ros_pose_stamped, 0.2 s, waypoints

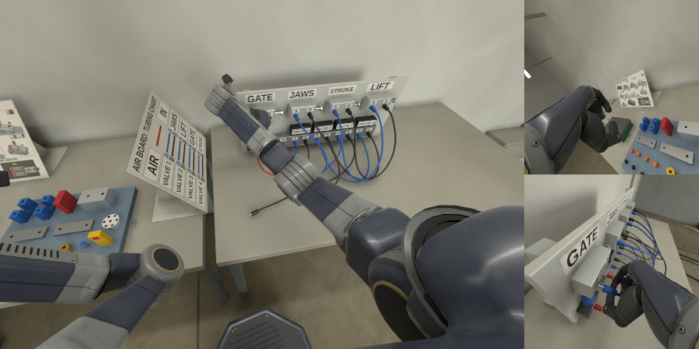R 703 -223 1032, 42 -7 -91, -16 -99 0, 3, tips 18 34 106, 19 58 108, 7 46 62, -10 43 55, -22 42 51. L 481 420 1208, 47 33 -82, -67 -47 -57, 9, tips 17 -30 106, 18 -65 108, 7 -43 74, -10 -40 66, -21 -39 59. Base. Head -20 50. Camera 107 -26 1514, 60 -22 -77, -34 -94 0
right_pose: {position: {x: 0.7028, y: -0.2233, z: 1.0321}, orientation: {x: 0.973, y: -0.081, z: 0.215, w: 0.017}}
right_gripper: {position: 0.0027}
right_thumb: {thumb_x: 0.0184, thumb_y: 0.0339, thumb_z: 0.1060}
right_index: {index_x: 0.0188, index_y: 0.0577, index_z: 0.1076}
right_middle: {middle_x: 0.0066, middle_y: 0.0456, middle_z: 0.0617}
right_ring: {ring_x: -0.0098, ring_y: 0.0431, ring_z: 0.0551}
right_little: {little_x: -0.0217, little_y: 0.0417, little_z: 0.0507}
left_pose: {position: {x: 0.4812, y: 0.4199, z: 1.2083}, orientation: {x: -0.845, y: 0.442, z: -0.140, w: 0.266}}
left_gripper: {position: 0.0093}
left_thumb: {thumb_x: 0.0171, thumb_y: -0.0297, thumb_z: 0.1065}
left_index: {index_x: 0.0177, index_y: -0.0647, index_z: 0.1075}
left_middle: {middle_x: 0.0065, middle_y: -0.0432, middle_z: 0.0743}
left_ring: {ring_x: -0.0100, ring_y: -0.0401, ring_z: 0.0658}
left_little: {little_x: -0.0213, little_y: -0.0388, little_z: 0.0593}
base: {forward: 0.0000, left: 0.0000, turn_left: 0.000}
head: {pan: -0.351, tilt: 0.874}

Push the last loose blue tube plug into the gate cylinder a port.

right_pose: {position: {x: 0.7092, y: -0.2235, z: 1.0341}, orientation: {x: 0.973, y: -0.081, z: 0.215, w: 0.017}}
right_gripper: {position: 0.0000}
right_thumb: {thumb_x: 0.0206, thumb_y: 0.0459, thumb_z: 0.1005}
right_index: {index_x: 0.0211, index_y: 0.0468, index_z: 0.1007}
right_middle: {middle_x: 0.0067, middle_y: 0.0450, middle_z: 0.0624}
right_ring: {ring_x: -0.0099, ring_y: 0.0437, ring_z: 0.0545}
right_little: {little_x: -0.0213, little_y: 0.0417, little_z: 0.0510}
left_pose: {position: {x: 0.4808, y: 0.4195, z: 1.2085}, orientation: {x: -0.848, y: 0.437, z: -0.141, w: 0.263}}
left_gripper: {position: 0.0090}
left_thumb: {thumb_x: 0.0170, thumb_y: -0.0291, thumb_z: 0.1058}
left_index: {index_x: 0.0172, index_y: -0.0638, index_z: 0.1075}
left_middle: {middle_x: 0.0065, middle_y: -0.0436, middle_z: 0.0740}
left_ring: {ring_x: -0.0101, ring_y: -0.0412, ring_z: 0.0643}
left_little: {little_x: -0.0210, little_y: -0.0388, little_z: 0.0593}
base: {forward: -0.0003, left: 0.0001, turn_left: 0.000}
